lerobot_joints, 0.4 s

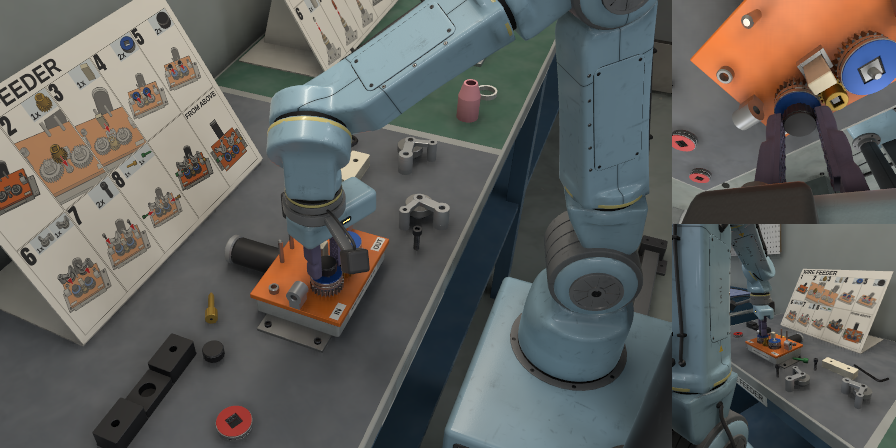R joints -16 5 22 117 -21 69 44, 355 219 82, 0 0 -100, -42 -91 0, 24. Torso joints 356. Camera 63 773 698, 33 -68 -66, -91 -41 -3
{"j1.pos": -15.6, "j2.pos": 4.8, "j3.pos": 22.4, "j4.pos": 116.5, "j5.pos": -21.3, "j6.pos": 69.3, "j7.pos": 44.4, "grip.pos": 34, "t1.pos": 355.7}

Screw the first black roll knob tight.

{"j1.pos": -16.9, "j2.pos": 4.9, "j3.pos": 19.8, "j4.pos": 116.4, "j5.pos": -21.0, "j6.pos": 69.4, "j7.pos": 73.0, "grip.pos": 22, "t1.pos": 355.7}
